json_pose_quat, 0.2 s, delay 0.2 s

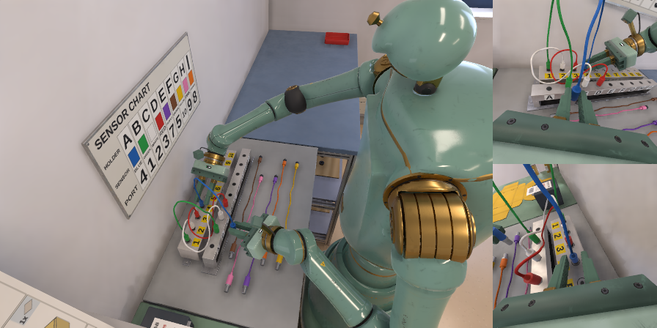R 579 35 84, 11 80 -58, 99 -13 0, 24. L 437 134 118, 85 -31 -42, -34 -94 0, 14. Base. Camera 269 549 836, 20 -67 -72, -97 -24 -5
{"right": {"position": [0.579, 0.035, 0.084], "rotation": [0.299, -0.670, -0.586, -0.343], "gripper": 0.024}, "left": {"position": [0.437, 0.134, 0.118], "rotation": [0.095, 0.830, -0.146, 0.530], "gripper": 0.014}, "base": [0.000, 0.000, 0.000]}

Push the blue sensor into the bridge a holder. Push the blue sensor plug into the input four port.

{"right": {"position": [0.578, 0.031, 0.089], "rotation": [0.298, -0.671, -0.586, -0.342]}, "left": {"gripper": 0.000}}
